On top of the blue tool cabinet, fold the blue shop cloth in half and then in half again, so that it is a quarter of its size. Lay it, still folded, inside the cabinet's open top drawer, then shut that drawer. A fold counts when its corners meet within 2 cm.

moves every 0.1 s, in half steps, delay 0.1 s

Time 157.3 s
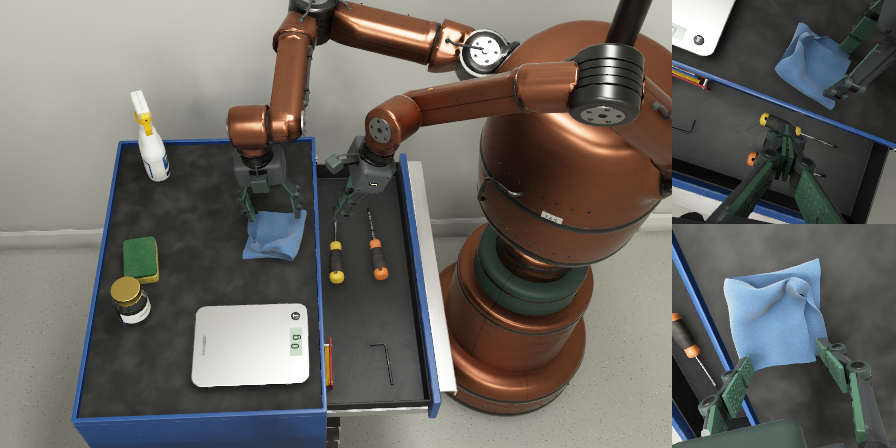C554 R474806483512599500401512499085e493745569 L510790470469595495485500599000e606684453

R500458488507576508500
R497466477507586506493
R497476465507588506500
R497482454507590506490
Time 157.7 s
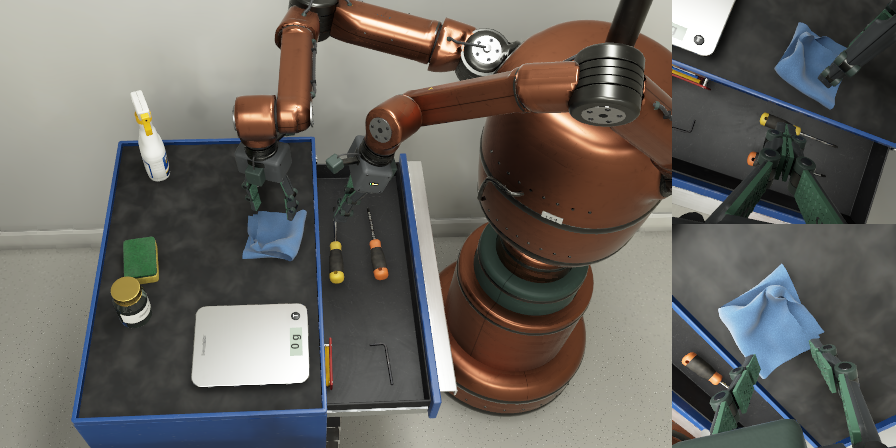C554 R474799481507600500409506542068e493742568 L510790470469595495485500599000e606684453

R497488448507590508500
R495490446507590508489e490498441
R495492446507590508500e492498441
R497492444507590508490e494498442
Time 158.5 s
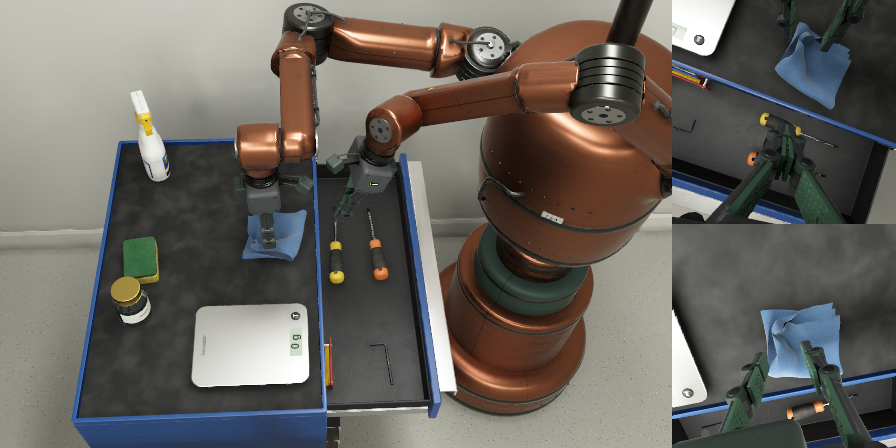C554 R472797463501600505492496600047e490742549 L510790470469595495485500599000e606684453

R500518488500514502500
hold
hold
hold
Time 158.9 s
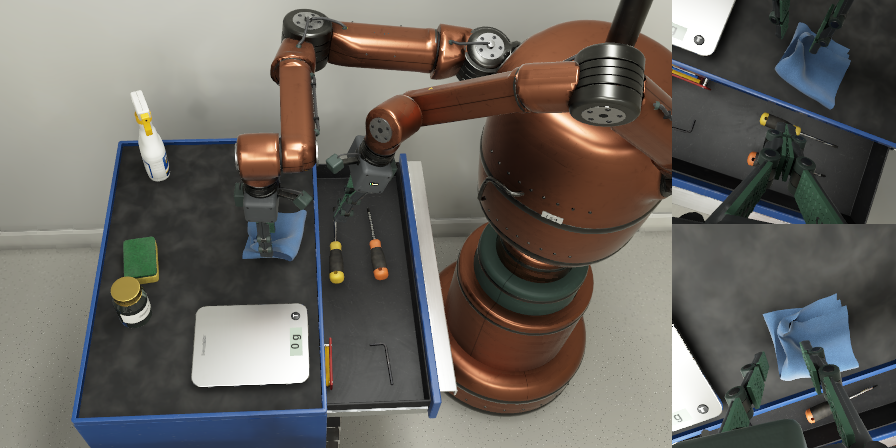C554 R472800461501600505503495600047e490743545 L510790470469595495485500599000e606684453

hold
R497498516498470498497
R492498531496440497500
R487498544495416495495
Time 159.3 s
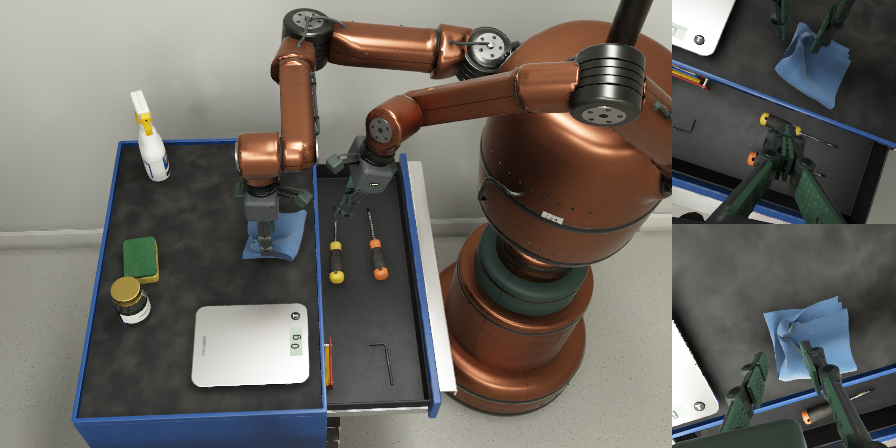C554 R472799462501600504494496600044e490743546 L510790470469595496485500599000e606684453

R484500548495410495496
R484500546495408495500
R486502546495406495500
R486502546495406495500e507496546
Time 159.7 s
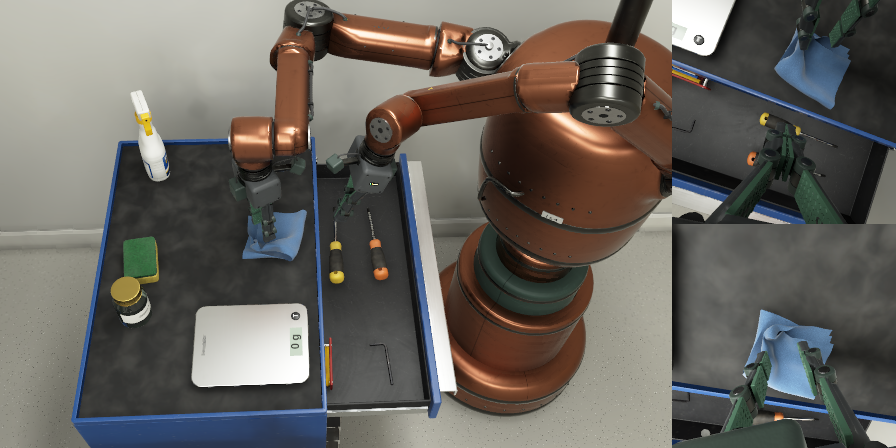C554 R469800470502600502444500583040e490743554 L510790470469595496485500599000e606684453

R486504546495406495495e507494542
R487508544495406495500e508496540
R485512542495406495497
R488516540495412495500
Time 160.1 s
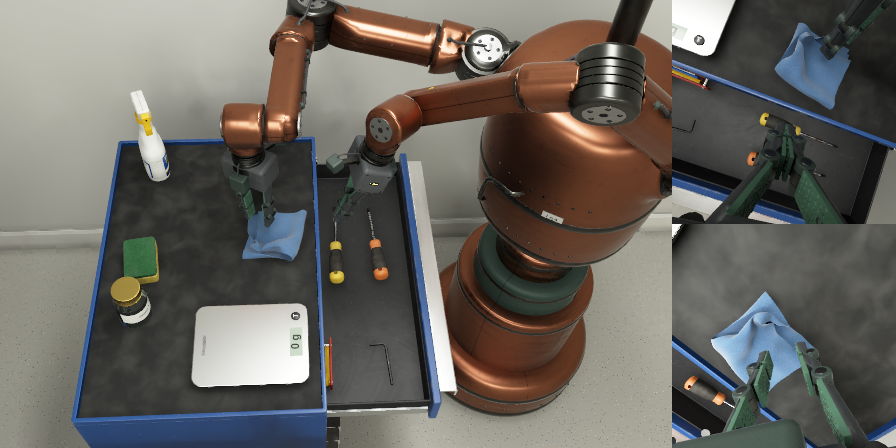C554 R466801478505600500408504540034e491743562 L510790470469595495485500599000e606684453

R489518534495422495500
R493512523496448497500
hold
R502500502500492500500
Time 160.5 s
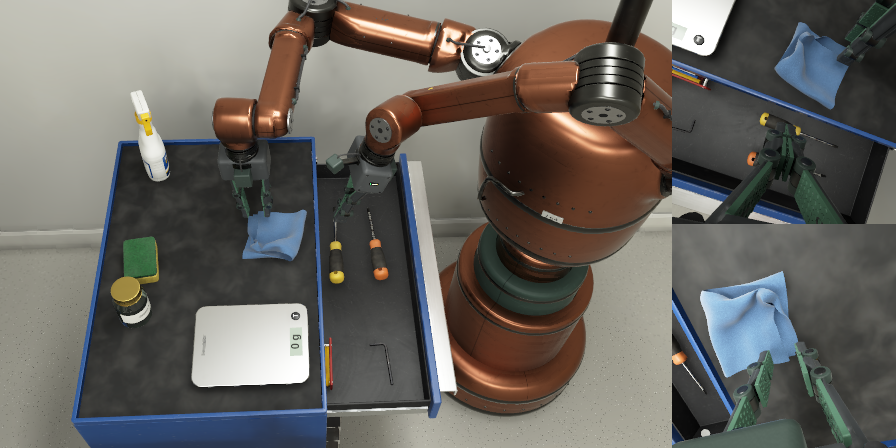C554 R464803483507600500400507499033e492744567 L510790470469595495485500599000e606684453

R502500500
hold
R500498500
R500502500500500500496
R500510500501500496500
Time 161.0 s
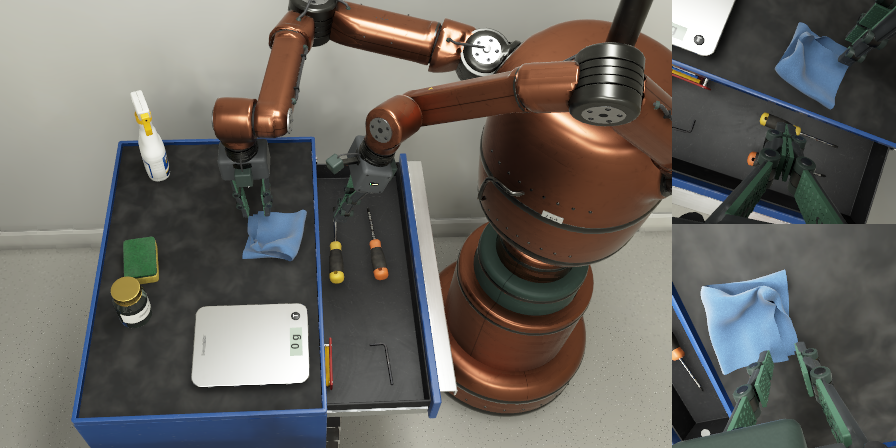C554 R464804484507600500400507497033e492744567 L510790470469595495485500599000e606684453

R500520500
R500524500
R500524500
R502520500
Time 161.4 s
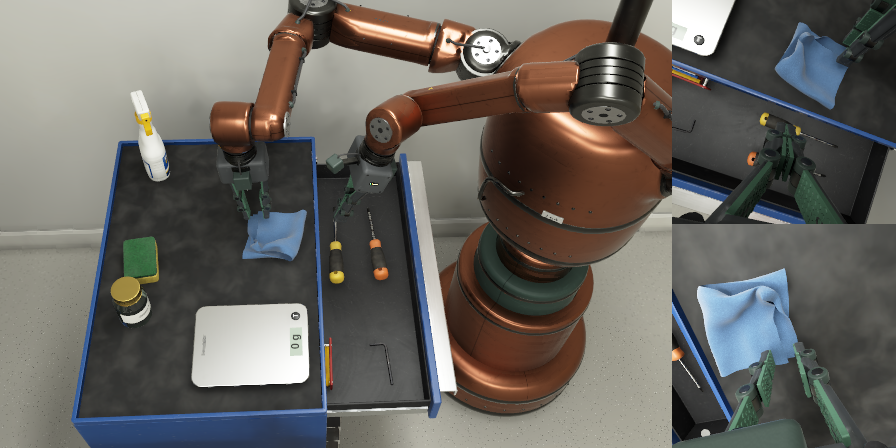C554 R464806484509600500400509497029e492745566 L510790470469595495485500599000e606684453

R502516500
R502512498
R500508500
hold
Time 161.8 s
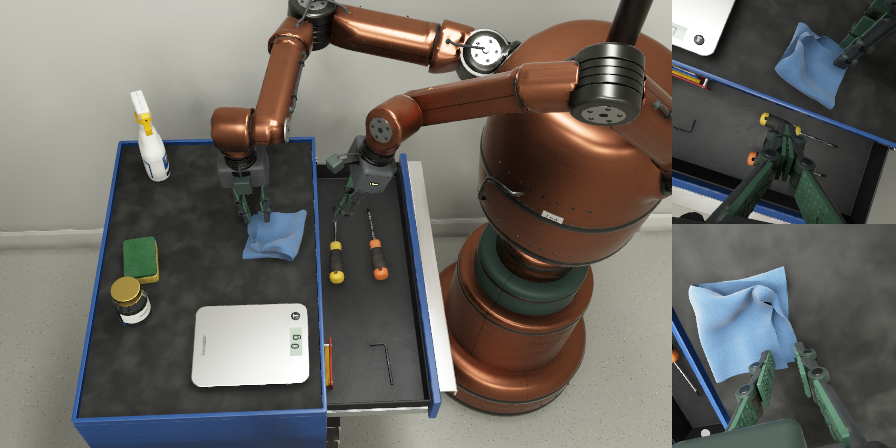C554 R464809484509600500400509497029e492746566 L510790470469595495485500599000e606684453

R500504500500500500495
R498504500500500498500
R496504499501500496490
R494502501501500494500
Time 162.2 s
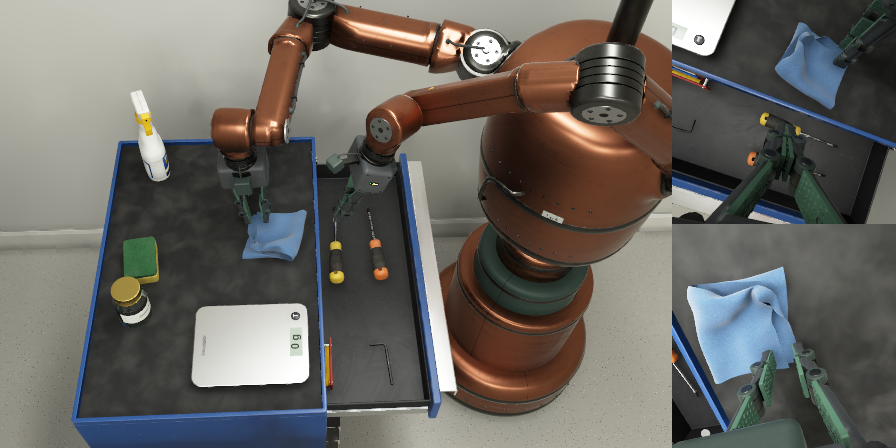C554 R464810484509600500400509497024e492746566 L510790470469595495485500599000e606684453

R494502501500500492494
R492502498500500492500
R494502499500500492500
hold
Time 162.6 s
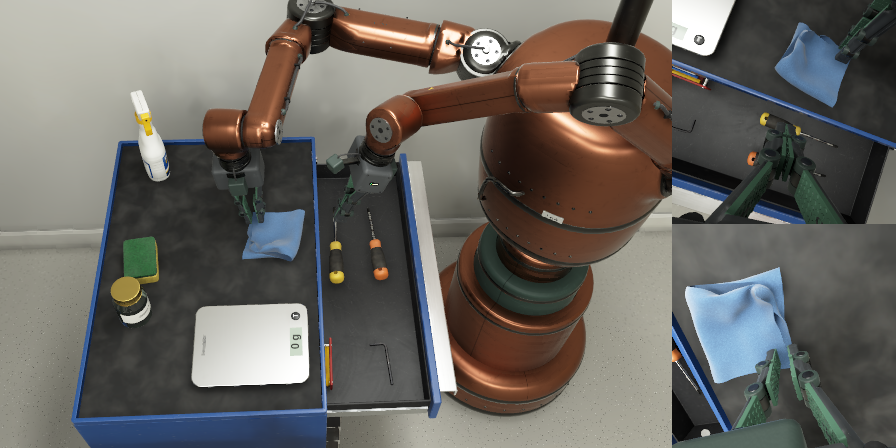C554 R462810484513599500401513498014e491747565 L510790470469595495485500599000e606684453

hold
hold
hold
R500486500
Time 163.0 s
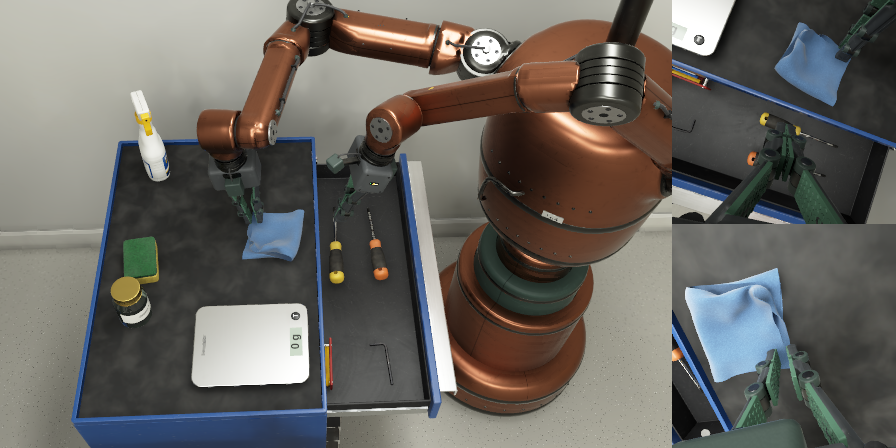C554 R462810483515599501401516498014e491748564 L510790470469595495485500599000e606684453

R500472500500502500503
R503458495500506502500
R508456489502516502510
R515462479505538507500
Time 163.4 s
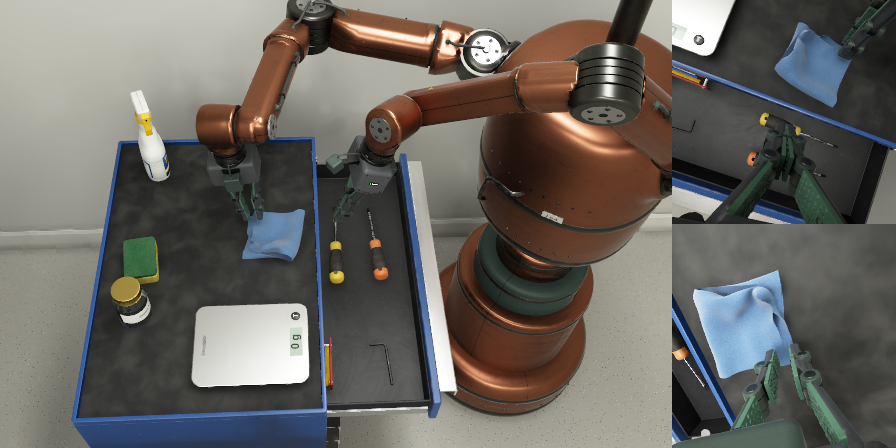C554 R462806483515599500401515500018e491746563 L510790470469595495485500599000e606684453

R519472469508560510512e500482490
R525480460507574514500e499482485
R527482459507580514513
R527482457507582514500
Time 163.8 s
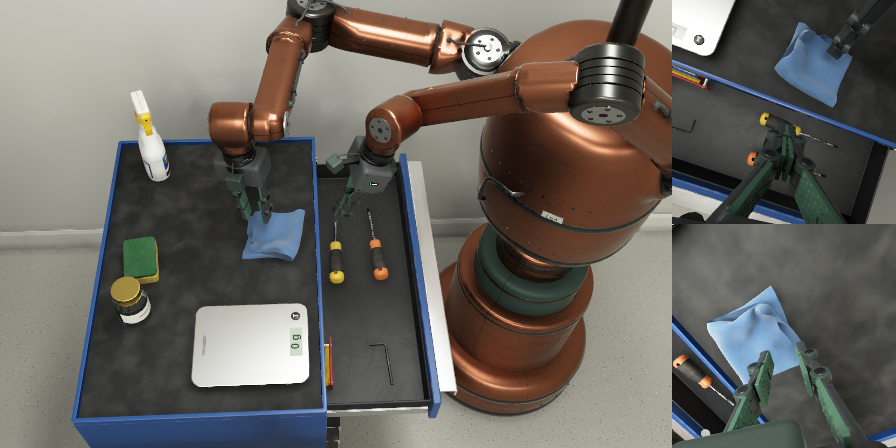C554 R465801478509600500406508534034e491744562 L510790470469595495485500599000e606684453

R525484456507582514510
R525486460508574512500
R521488468506562511500
R515490479505540507500
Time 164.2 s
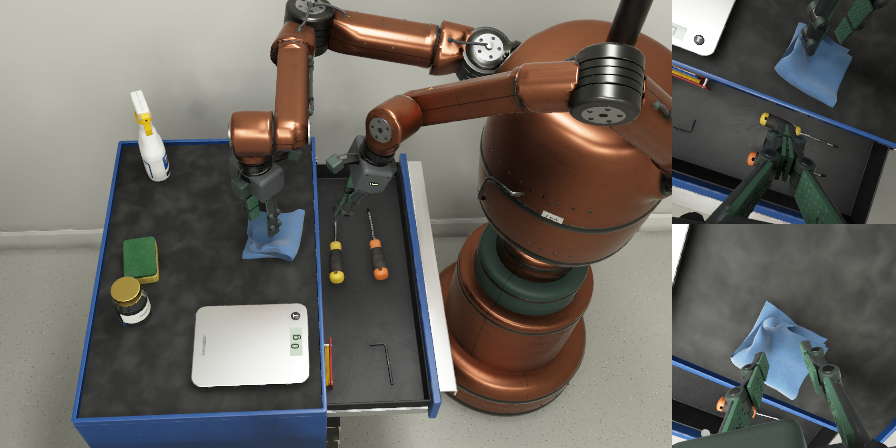C554 R470798471501600502431499573046e491742557 L510790470469595495485500599000e606684453

hold
hold
R502500500500502500500
hold
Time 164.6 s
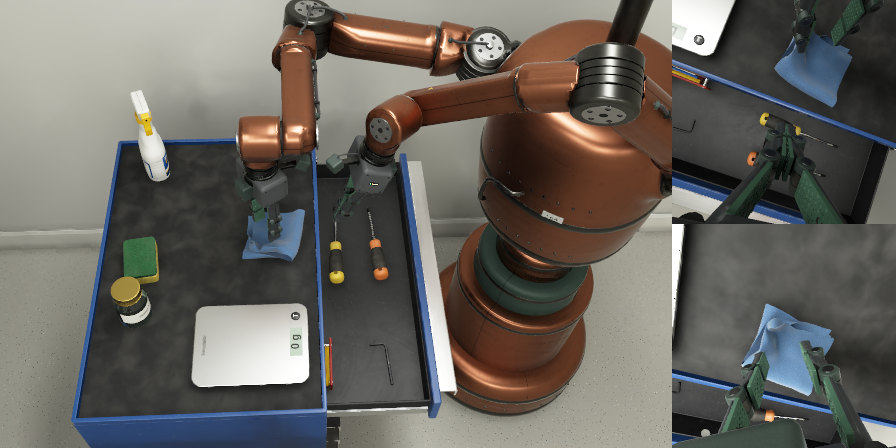C554 R471797469499600504442496581046e490742554 L510790470469595495485500599000e606684453

R502500500
hold
R501502494500514500500 L508500491
R503506484500538500500 L523500478
R505508475502558502500 L544498456500498502500e535472470
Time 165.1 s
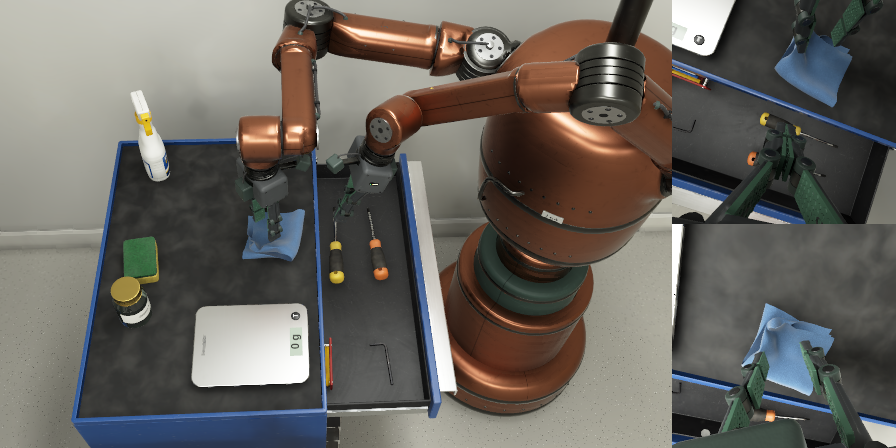C554 R471798469499600504443497582046e490742554 L510790470469595495485500599000e606684453

R506510471502570502500 L566498436499498504500e552462456
R508512471502574502500e498502471 L582498419499496506500
R508514473502574502500e499502475 L592502411
R504520478500560502500e498502479 L595502407499496504500e577456455
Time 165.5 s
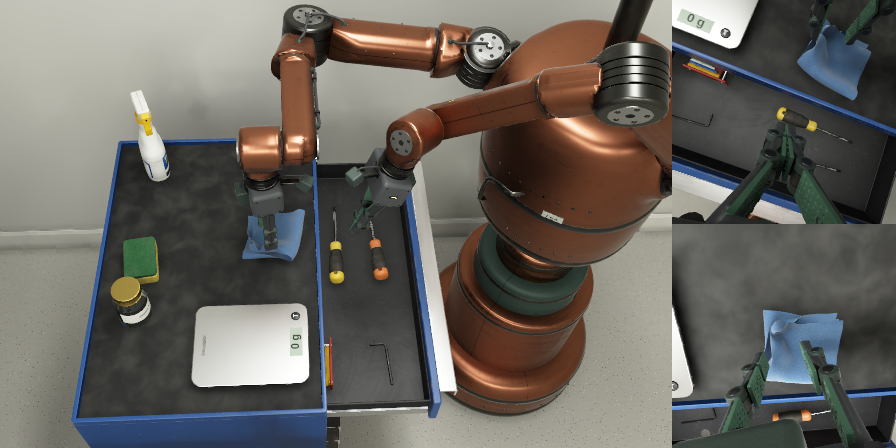C554 R472800464500600505478495597046e490743549 L519790460467594495484500599000e614678447

R503530486500536502500 L597502408499496504500e579466433
R502538492 L597504408499496504500e583478413
R501540496 L597506408499496504500e587492396
R500536498500500500500 L596512410499498504500e592508382
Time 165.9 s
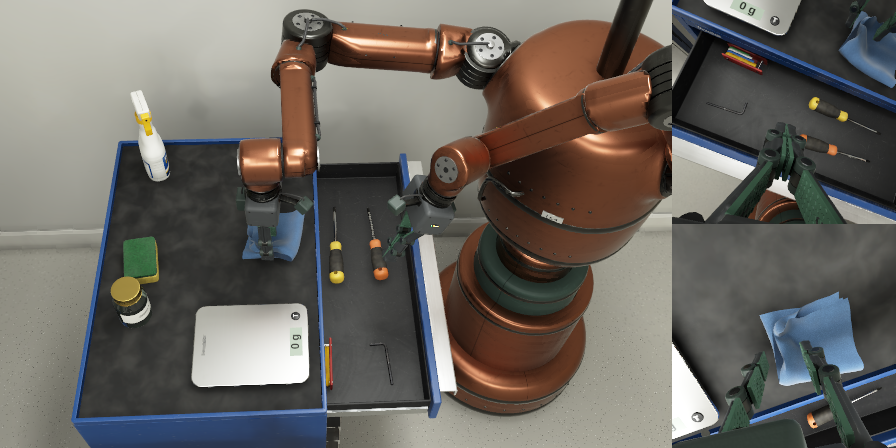C554 R472804461500600505505495600046e490744546 L536790445464593493481500598000e628671437

R502528500 L593514415499498504500e597526369
R502520500 L592520419499498504500e601548358
L589522418499496504500e606560363
L589524418499496506500e612572372
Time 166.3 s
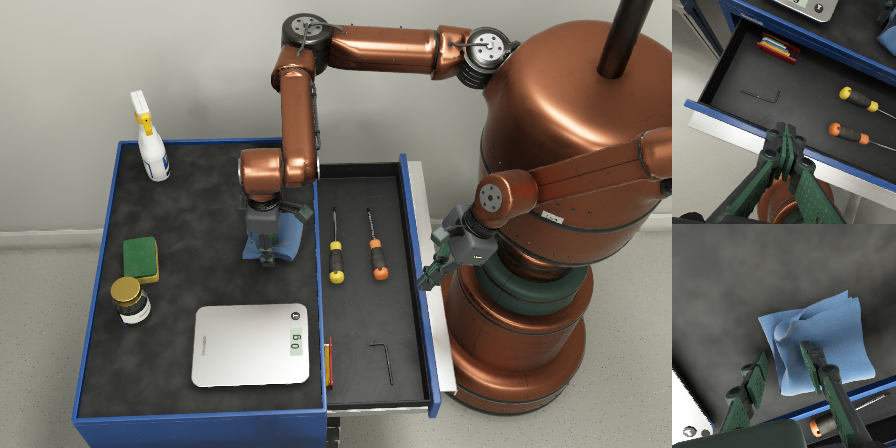C554 R472810461500600505505495600046e490747546 L552792430462592492480500598000e645675416

L588526420499496506500e613566399
L585528424e611566417
L580526429499496504500e610568431
L568522441e588542461
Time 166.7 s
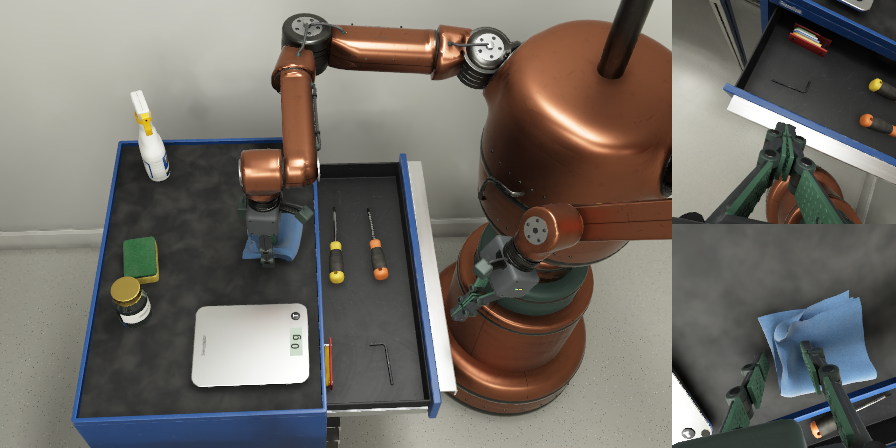C554 R472810461500600505505495600046e490747546 L568796416459591491478500598000e665686397

L550518455e547490508
L532510472e513456535
Le497460532
hold
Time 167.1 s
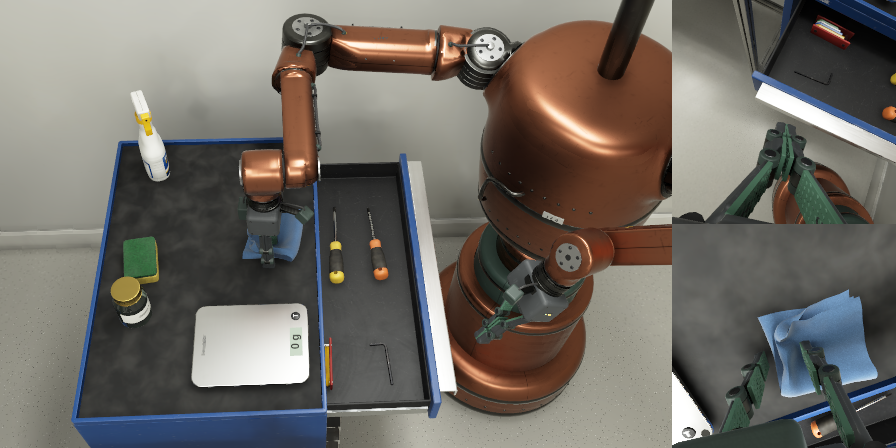C554 R473810461500600505505495600046e490747546 L578800407458590490477499597000e676689394

hold
hold
hold
R500506500
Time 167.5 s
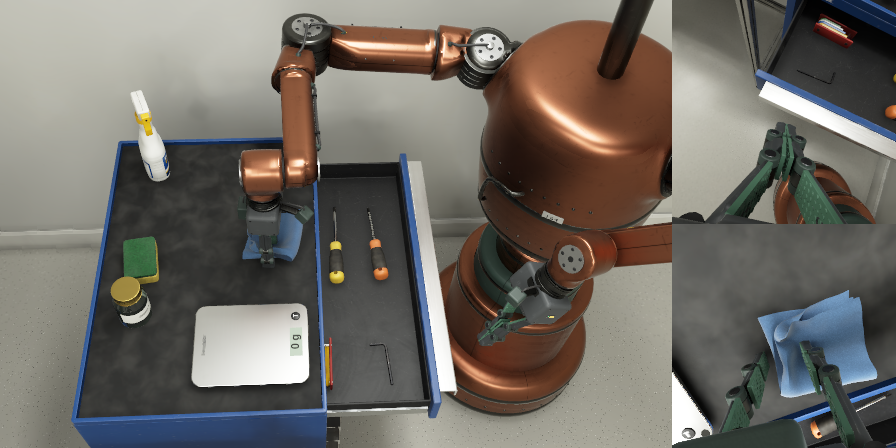C554 R472810461500600505505495600046e490747546 L579800407458590490477500597000e676686397

R500510500500500500496
R500510502
R501510504502500500491
R500510508
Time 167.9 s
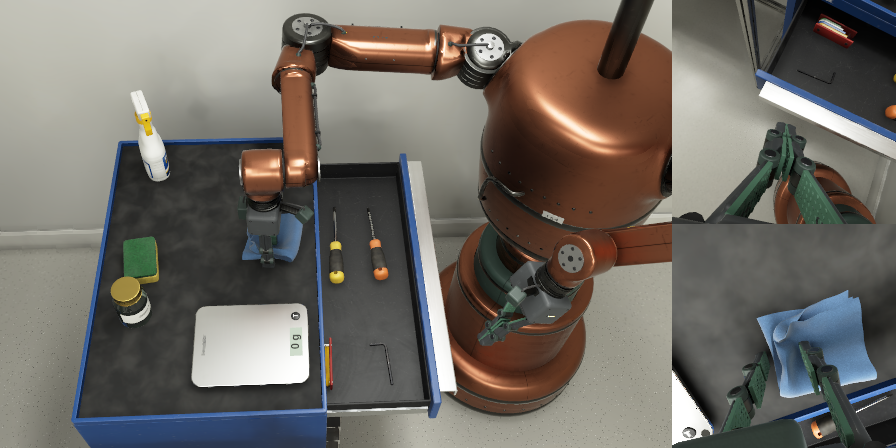C554 R472810461500600504505496600043e490747546 L579800407458590490477500597000e676686397

R502510511502500498492
R501510513 L500500500500500502500
R501510513502500498493
R500510510502500500500
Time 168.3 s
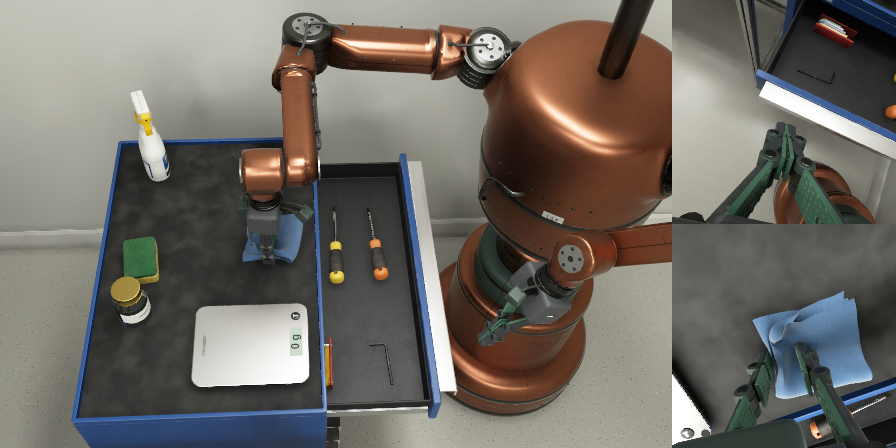C554 R473810462500600504505496600032e490747547 L579800407458590490477500597000e676686396

R500510510502500500493
R500510510
R501510513500500500493
R500510510
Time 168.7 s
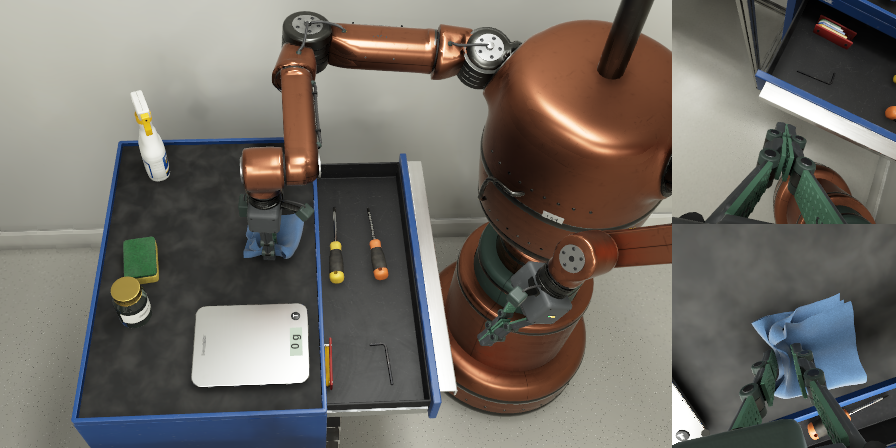C554 R473810463500600505504495600022e490747548 L579800407457590490477500597000e676687396

R500510510500500500493
R500510510
R502510511500500498492
R502510511500500498493
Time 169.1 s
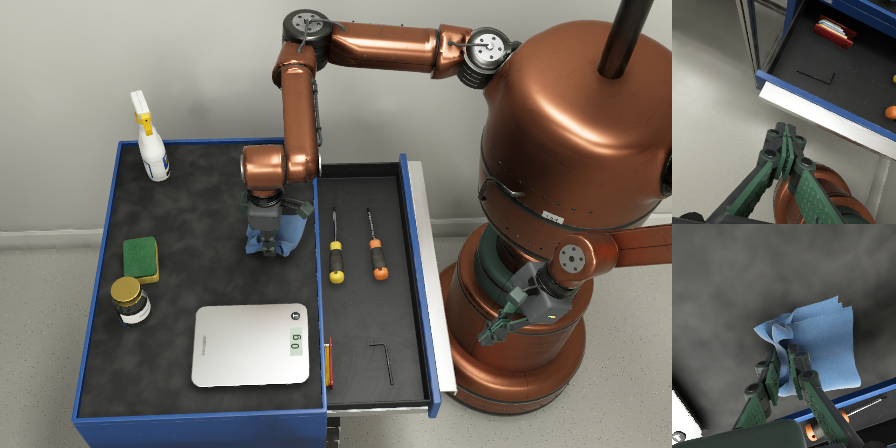C554 R473810464500600505504495600014e490746549 L579800407457590490477500597000e676687396

R501510513500500498494
R500508510
R500508510
hold
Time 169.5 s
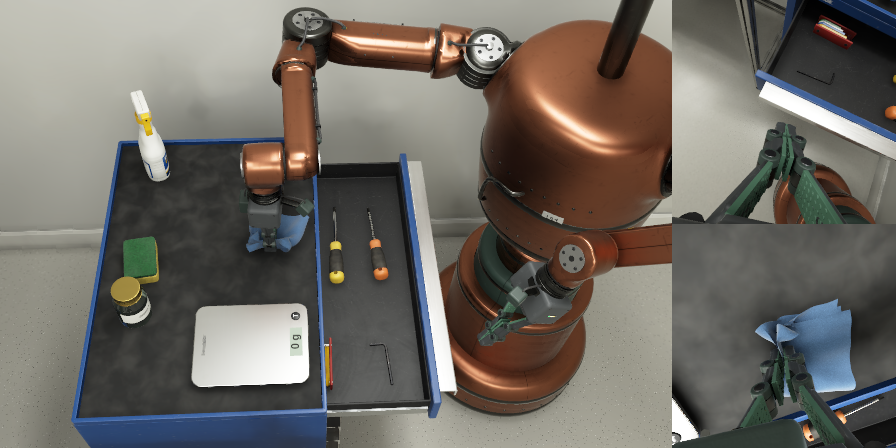C554 R473811466500600505504495600003e490746551 L579800407457590490477500597000e676687396

R500506508
R502490511
R501470515
R501448516
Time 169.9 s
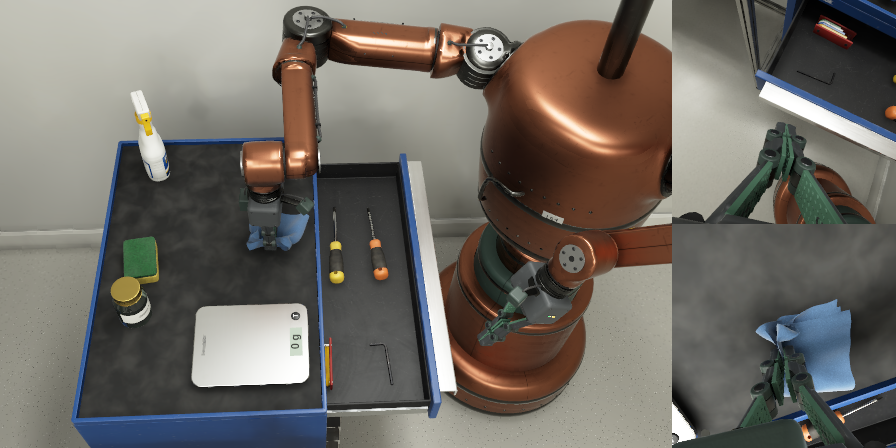C554 R473810467500600505504495600003e490746552 L579800407457590490477500597000e677687396

R503434517
R503432517
R501440513
R500460508
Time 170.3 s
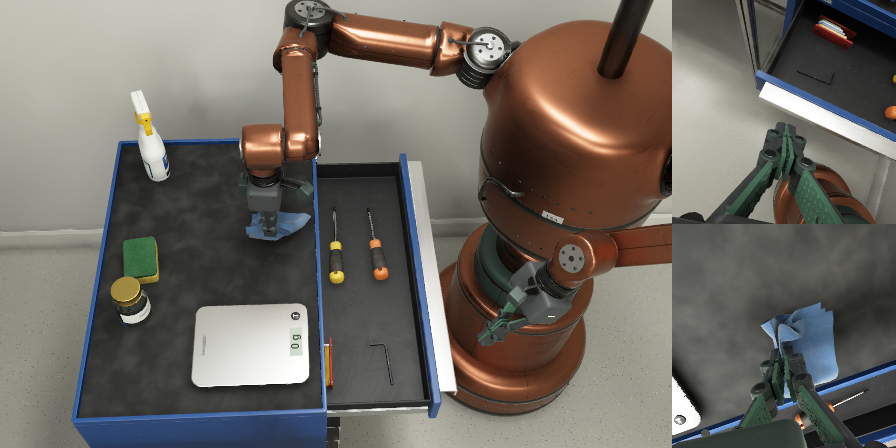C554 R473801470500600505504495600003e490742554 L579800407457590490477500597000e677687396

hold
hold
hold
hold
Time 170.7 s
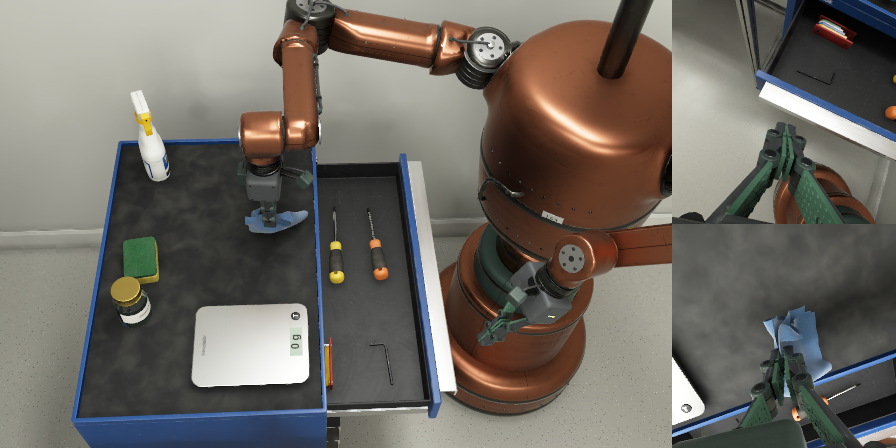C554 R473796471501600505504495600003e491740555 L578800407458590490477500597000e677687396

R502478500502500500500
R506456499504498501500
R521434488508496502500
R544432476510496500500e503458456 Le500500500
